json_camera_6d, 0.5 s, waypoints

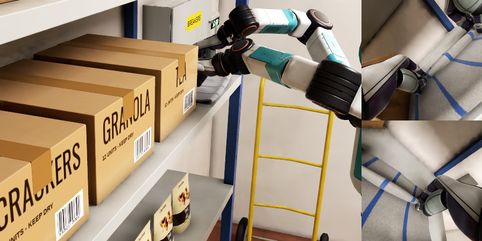R 60 -151 1708, -13 87 47, -88 -32 36, 1, tips 14 37 124, 21 53 120, 3 53 123, -12 51 120, -28 53 107. L 4 -87 1538, -48 76 44, 77 61 -22, 0, tips 17 -49 120, 25 -63 123, 3 -55 124, -12 -55 119, -27 -55 107. Camera 1804, 3 -94 -35
{"right": {"position": [0.060, -0.151, 1.708], "rotation": [-0.463, 0.365, -0.808, -0.877, -0.322, 0.357], "gripper": 0.001, "thumb": [0.014, 0.037, 0.124], "index": [0.021, 0.053, 0.120], "middle": [0.003, 0.053, 0.123], "ring": [-0.012, 0.051, 0.120], "little": [-0.028, 0.053, 0.107]}, "left": {"position": [0.004, -0.087, 1.538], "rotation": [0.431, -0.229, 0.873, 0.765, 0.605, -0.219], "gripper": 0.000, "thumb": [0.017, -0.049, 0.120], "index": [0.025, -0.063, 0.123], "middle": [0.003, -0.055, 0.124], "ring": [-0.012, -0.055, 0.119], "little": [-0.027, -0.055, 0.107]}}

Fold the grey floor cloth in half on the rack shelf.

{"right": {"position": [0.060, -0.157, 1.706], "rotation": [-0.456, 0.366, -0.811, -0.880, -0.320, 0.350], "gripper": 0.000, "thumb": [0.015, 0.042, 0.121], "index": [0.021, 0.057, 0.122], "middle": [0.004, 0.057, 0.123], "ring": [-0.012, 0.055, 0.121], "little": [-0.027, 0.058, 0.107]}, "left": {"position": [0.003, -0.094, 1.535], "rotation": [0.420, -0.226, 0.879, 0.770, 0.602, -0.213], "gripper": 0.010, "thumb": [0.013, -0.032, 0.123], "index": [0.020, -0.053, 0.121], "middle": [0.004, -0.057, 0.123], "ring": [-0.012, -0.058, 0.120], "little": [-0.028, -0.059, 0.108]}}
